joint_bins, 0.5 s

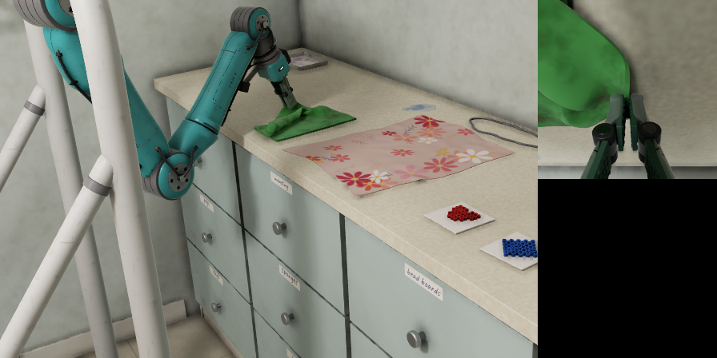R joints -19 18 119 -3 -112 7, 842 179 33, 40 9 -91, -20 98 1, 3. Camera 35 -1389 600, 39 83 -40, 89 -46 -9

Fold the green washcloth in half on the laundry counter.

178 143 135 204 125 115 4
